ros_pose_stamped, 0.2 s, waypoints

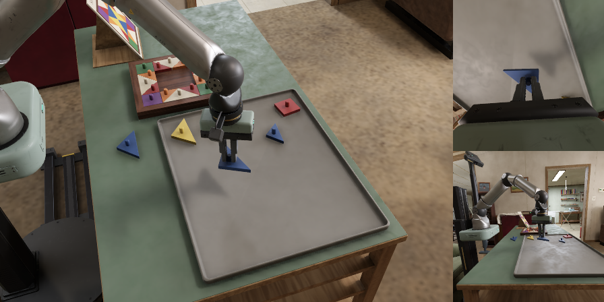R 573 -281 91, 0 -1 -100, -91 42 0, 11. Base. Camera 394 -947 800, 18 68 -71, 95 -30 -5
pose: {position: {x: 0.5730, y: -0.2813, z: 0.0905}, orientation: {x: 0.536, y: -0.844, z: 0.003, w: 0.001}}
gripper: {position: 0.0109}
base: {forward: 0.0000, left: 0.0000, turn_left: 0.000}

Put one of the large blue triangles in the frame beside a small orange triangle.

pose: {position: {x: 0.5691, y: -0.2593, z: 0.0934}, orientation: {x: 0.597, y: -0.802, z: -0.001, w: 0.000}}
gripper: {position: 0.0000}
base: {forward: 0.0000, left: -0.0001, turn_left: 0.000}
